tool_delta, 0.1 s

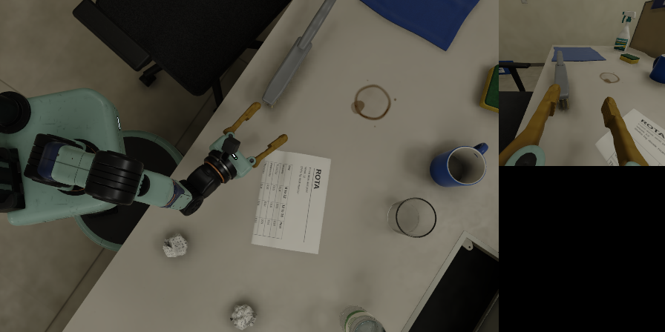R 30 917 186, 70 25 67, 65 19 -74, 70. Camera 1000, -1 99 11, 100 1 0

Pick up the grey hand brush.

R492485500518500481500
